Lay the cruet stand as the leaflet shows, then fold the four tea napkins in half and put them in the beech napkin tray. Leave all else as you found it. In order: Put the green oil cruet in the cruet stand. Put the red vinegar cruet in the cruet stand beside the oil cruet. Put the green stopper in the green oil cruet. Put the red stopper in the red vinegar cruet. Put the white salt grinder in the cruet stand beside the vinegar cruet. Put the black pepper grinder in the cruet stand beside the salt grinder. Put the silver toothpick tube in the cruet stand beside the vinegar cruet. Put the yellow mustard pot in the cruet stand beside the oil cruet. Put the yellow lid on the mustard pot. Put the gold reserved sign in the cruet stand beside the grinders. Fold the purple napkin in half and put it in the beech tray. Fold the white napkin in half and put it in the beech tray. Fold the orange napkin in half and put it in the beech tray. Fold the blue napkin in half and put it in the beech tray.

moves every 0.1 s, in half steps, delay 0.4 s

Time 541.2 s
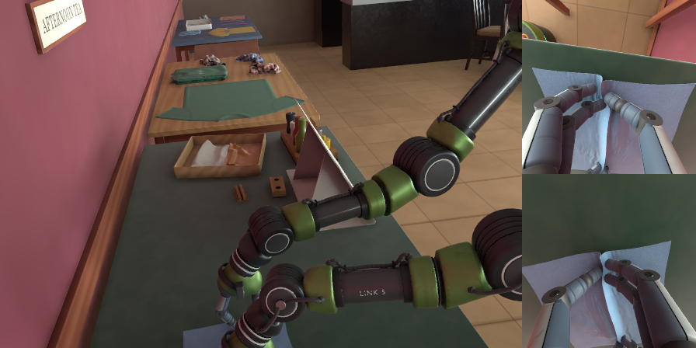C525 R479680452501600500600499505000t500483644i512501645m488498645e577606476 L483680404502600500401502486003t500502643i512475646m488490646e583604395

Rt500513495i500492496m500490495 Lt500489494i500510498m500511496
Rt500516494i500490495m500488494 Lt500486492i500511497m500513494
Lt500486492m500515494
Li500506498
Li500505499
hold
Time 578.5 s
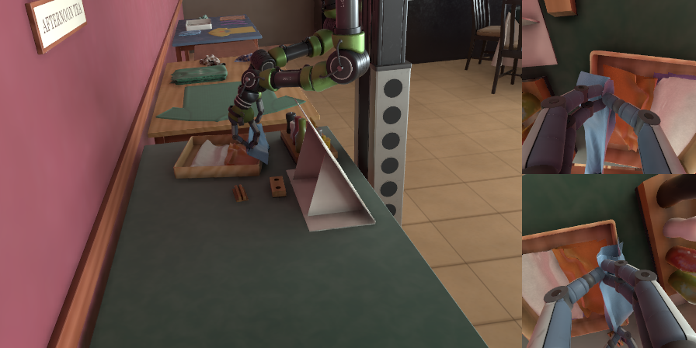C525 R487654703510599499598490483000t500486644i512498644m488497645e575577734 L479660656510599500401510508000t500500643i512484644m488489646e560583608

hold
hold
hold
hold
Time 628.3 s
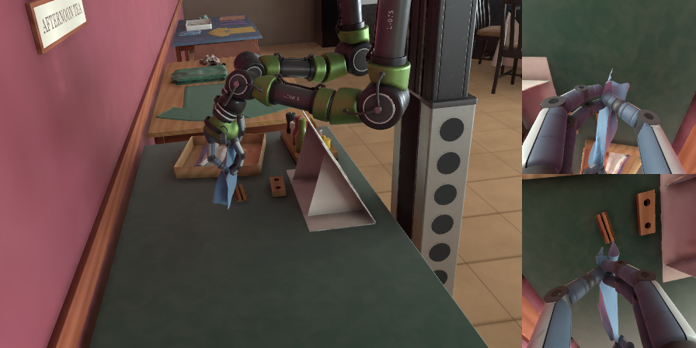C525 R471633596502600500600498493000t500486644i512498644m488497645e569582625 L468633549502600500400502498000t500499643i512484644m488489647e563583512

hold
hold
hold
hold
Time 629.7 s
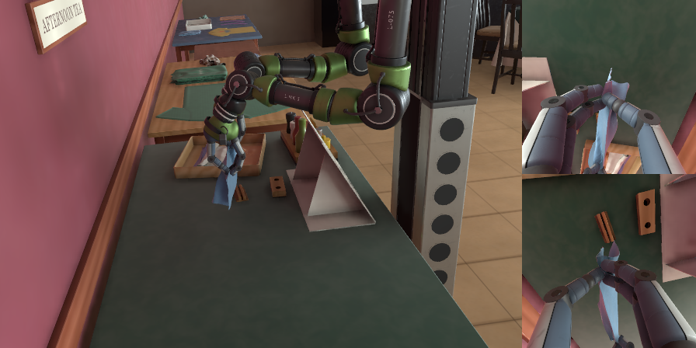C525 R471633595502600500600498493000t500486644i512498644m488497645e569582625 L469633548502600500400502498000t500499643i512484644m488489647e563583512

R473502471 L479502471501496504500
R468504466501496502500 L475504465
R467504465499496504500 L473506463499496504500
R468504466499496504500 L475508464499496502500
R468506466499496504500 L477510464499496502500
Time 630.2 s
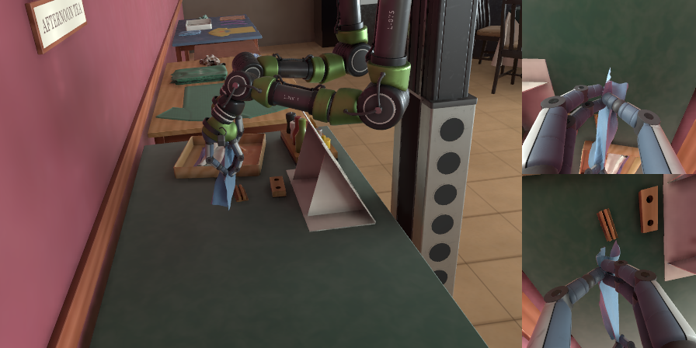C525 R469633593501600500600499493000t500486644i512498644m488497645e567582625 L467633546501600500400501498000t500499643i512484644m488489647e563583512

R470506466499496502500 L477512464499496502500
R470508466499496502500 L477512464499496504500
R470508466499496502500 L477512464499494504500
R471510464499496502500 L479514465
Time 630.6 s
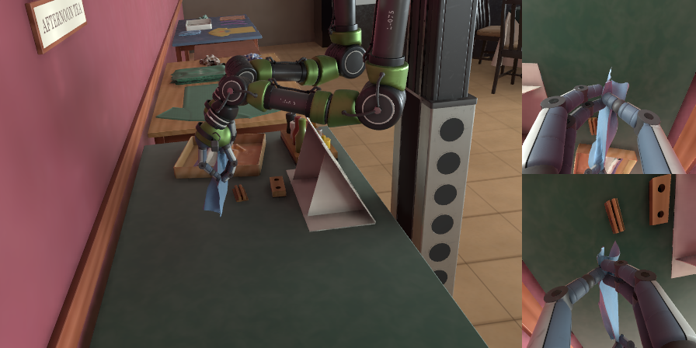C525 R464634588500600500600500495000t500486644i512498644m488497645e561583623 L463635541500600500400500496000t500499643i512483644m488489647e562583512

R471510464499496504500 L478516462499494502500
R471512462499494504500 L478518462499496502500
R471514462 L478520460499496502500
R470516462499494502500 L478522460499496504500
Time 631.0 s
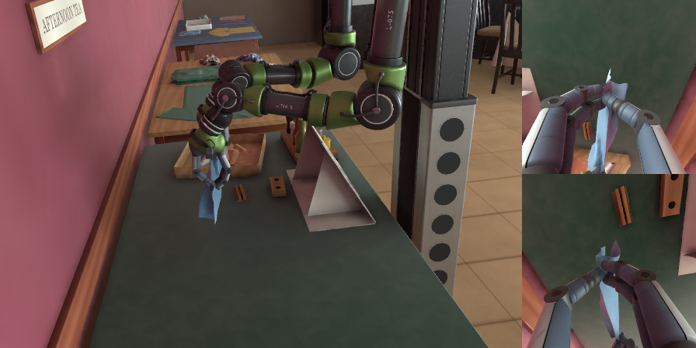C525 R459636582499600500600501498000t500486644i512498644m488497645e555583620 L459637535498600500400498493000t500499643i512483644m488489647e560583512

R473520463499496502500 L482526463499496504500
R475522465 L483528466499496504500
R485526473499498502500 L490530472499496502500
R492526479499498502500 L496530478
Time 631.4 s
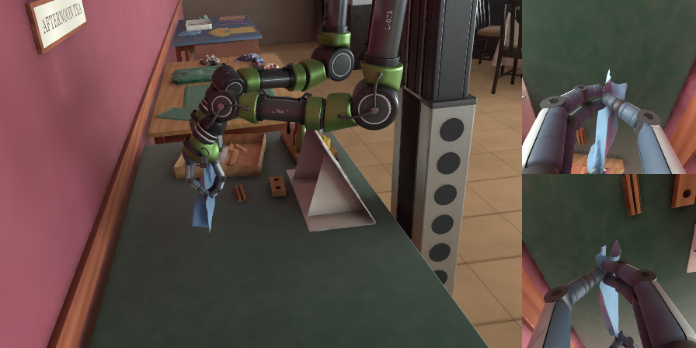C525 R453638576498600500600502501000t500486644i512498644m488497645e549582616 L454640528497600500400497490000t500499643i512483644m488489647e558582512

R504532487 L505534485
R511538491500500500500 L514538489
R518542495501500498500 L519542493501500498500
R521542498 L524542497
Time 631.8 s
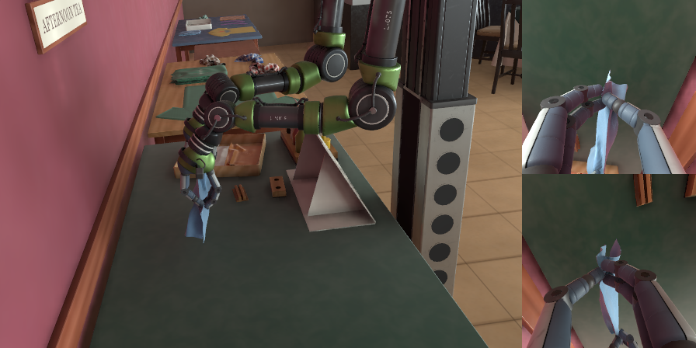C525 R450642571497600500600503502000t500486644i512498644m488497645e545582614 L452645524496600500401496489000t500499643i512483644m488489647e557582512

R524542503501500496500 L525540501501500496500
R527540508 L525538507501500496500
R529538515499500496500 L525534514499500496500
R530536519499500496500 L528532517500500494500
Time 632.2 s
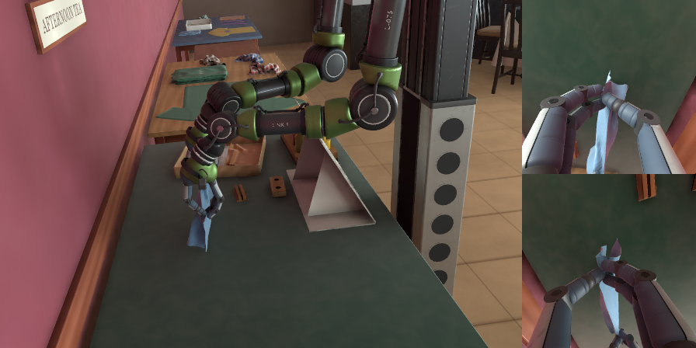C525 R451648569497600500600503503000t500486644i512498644m488497645e544582613 L453651522497600500401497488000t500499643i512483644m488489647e557582512

R531534522500500494500 L530528519
R531532524 L532528520502500494500
R531530524502502494500 L531526522
R532530524 L531526522502502494500
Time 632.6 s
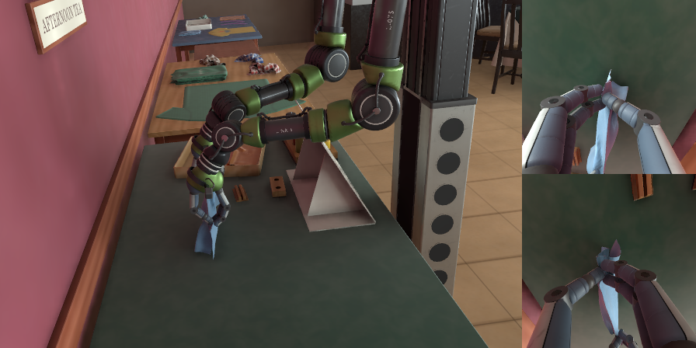C525 R456655570500600500600500503000t500486644i512498644m488497645e546582614 L458658523500600500401500488000t500499643i512483644m488489647e559583512

R533530522502502494500 L529526521500502494500
R534528520500502494500 L532526520500502494500
R534528518500502492500 L532526518500502494500
R537530517500502492500 L533526516500502492500
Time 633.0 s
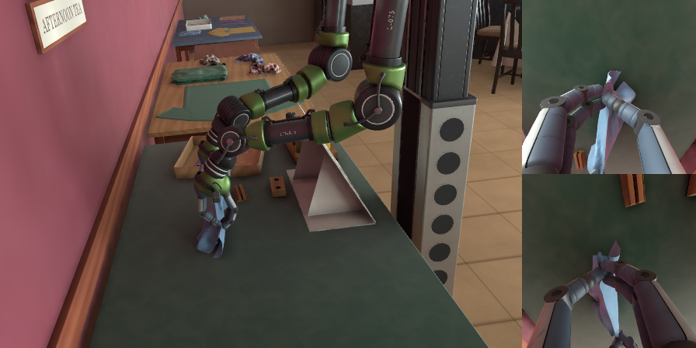C525 R460660574502600501600498503000t500486644i512498644m488497645e548582616 L462662526502600500401502488000t500499643i512483644m488489647e560583512

R537530517501502490500 L531526513503502490500
R535530515501502490500 L534526512501500488500
R536528513501502490500 L535526510501500488500
R536528511501500488500 L536526511501500488500
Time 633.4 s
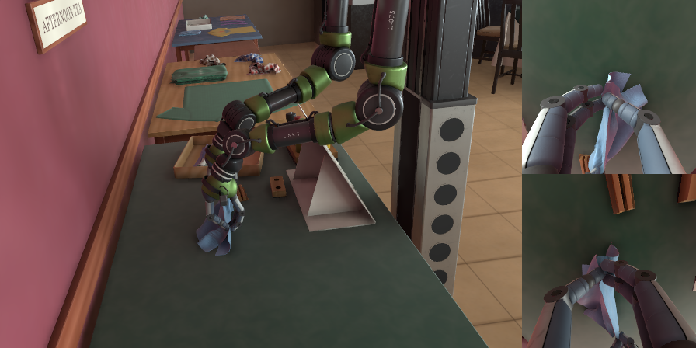C525 R466665577507600501600493502000t500486644i512498644m488497645e551583618 L467666530506600500401506490000t500499643i512483644m488489647e561583512

R539528509502500486500 L537524509501500488500
R539528507502500486500 L539524507502500486500
R539522507502500486500 L540520506502500486500
R542518506502500486500 L543518504502500486500
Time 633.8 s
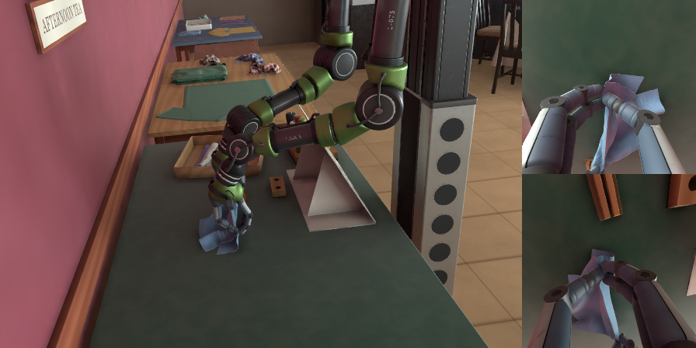C525 R470669579512599501599488501000t500486644i512498644m488497645e552583618 L472670532512599501401512490000t500499643i512483644m488489647e561583512

R543514504502500486500 L543514504502500486500
R543510504502500486500 L543510504502500486500
R538506505500500487500 L539508503502500486500
R532502503501500490500 L532504503501500490500
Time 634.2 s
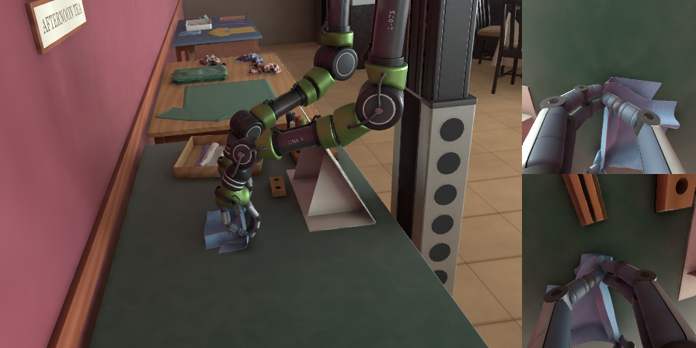C525 R477674580520598502598480501000t500486644i512498644m488497645e553583619 L479674533520598502403520490000t500499643i512483644m488489647e562583512

L523502500
R512500501501500496500
hold
hold
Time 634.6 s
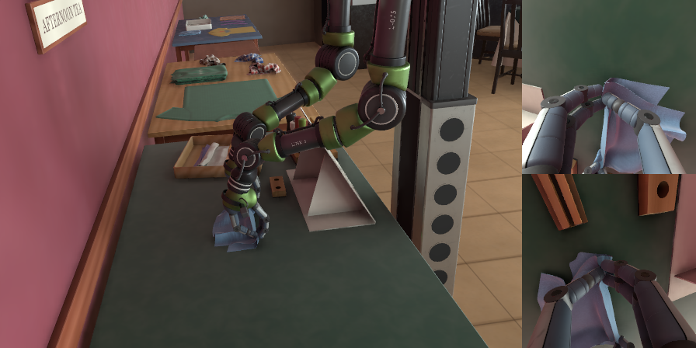C525 R484675581527596503596473501000t500486644i512498644m488497645e554583619 L485676534527596503404527490000t500499643i512483644m488489647e563583511

hold
Rm500489494
Rt500511495i500495497m500493496 Lt500491494i500504499m500513494
Rt500504499i500507501m500507500 Lt500505500i500501501m500503498
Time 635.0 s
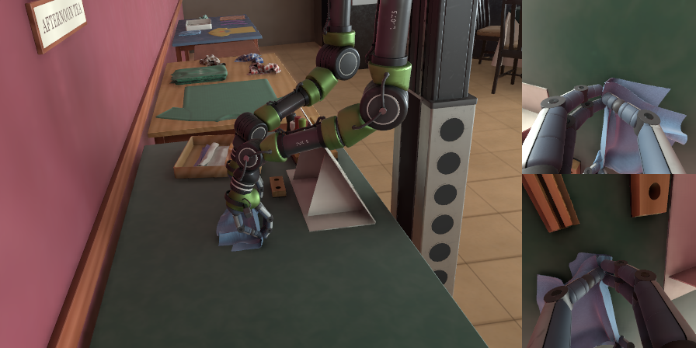C525 R485675581529596503596471501000t500486644i512498644m488497645e555583619 L486676534528596503405528490000t500499643i512483644m488489647e563583511

Rt500496501i500518502m500519502 Lt500517502i500498502m500494499
Rt500494502i500520502m500521502 Lt500520503i500497502m500491500
Rt500493502i500516502m500518502 Lt500517503m500490501
Ri500508501m500508501 Lt500508501m500495501
Rm500503500
Rt500498500i500502500m500501500 Lt500502500i500498500m500498500
Rt500496500i500504500m500504500 Lt500504500i500496500m500496500
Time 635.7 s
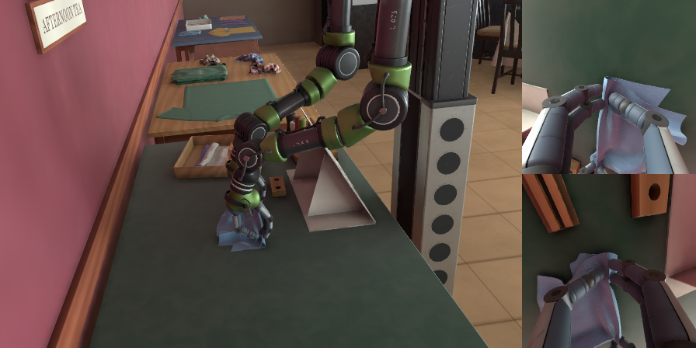C525 R485675581529596504596471500010t500484644i512511646m488511646e555583619 L486676533528596503405528490011t500513644i512482646m488486646e563583511

Ri500504500 Lt500503500
hold
Lt500502500i500498500m500498500
R500492500t500497500i500503500m500503500 L502492501t500502500i500497500m500497500
R502484501t500498500i500501500m500501500 L502484501i500498500m500498500
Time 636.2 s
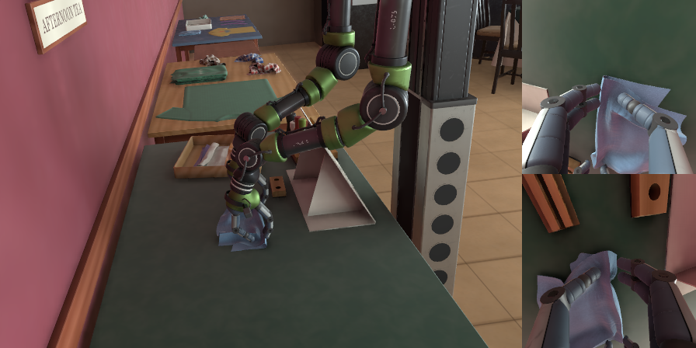C525 R485675581529596503596471500024t500479645i512520647m488520647e555583619 L486676533528596503405528490025t500522646i512479646m488480646e563583511

R502470501t500496500i500504500m500504500 L502470501t500503500i500497500m500497500
R502460501t500499500i500502500m500501500 L502460501t500502500
R498458499499500504500t500495500i500505500m500505500 L498458501499500502500t500505500i500496500m500495500
R496464499498498506500t500499500i500501500m500502500 L496464501499500504500t500502500i500498500m500498500
